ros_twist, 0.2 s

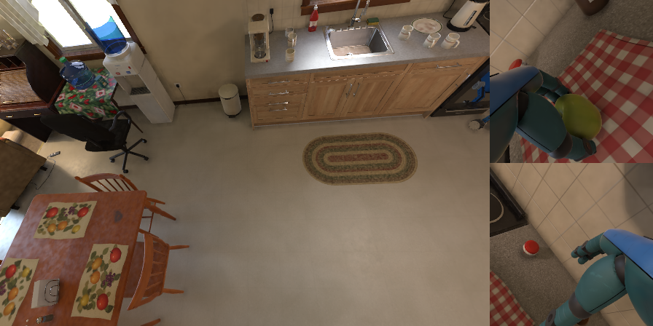R 557 -294 1249, 0 0 -100, 100 0 0, 96, tips 15 -12 123, 21 106 124, 4 106 125. L 485 -213 945, 0 0 -100, -92 39 0, 56, tips 15 -10 125, 21 -81 125, 4 -82 125. Base. Camera -528 2863 2206, 47 -1 -88, -25 -96 -12

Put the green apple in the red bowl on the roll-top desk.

right_twist: {linear: {x: 0.000, y: 0.000, z: 0.000}, angular: {x: 0.00, y: 0.00, z: 0.00}}
right_gripper: {position: 0.096}
right_thumb: {thumb_x: 0.000, thumb_y: 0.000, thumb_z: 0.000}
right_index: {index_x: 0.000, index_y: 0.000, index_z: 0.000}
right_middle: {middle_x: 0.000, middle_y: 0.000, middle_z: 0.000}
left_twist: {linear: {x: 0.000, y: 0.000, z: 0.000}, angular: {x: 0.00, y: 0.00, z: 0.00}}
left_gripper: {position: 0.041}
left_thumb: {thumb_x: 0.000, thumb_y: 0.000, thumb_z: 0.000}
left_index: {index_x: 0.000, index_y: 0.006, index_z: -0.003}
left_middle: {middle_x: 0.000, middle_y: 0.005, middle_z: -0.003}
cmd_vel: {linear: {x: 0.000, y: 0.000}, angular: {z: 0.00}}
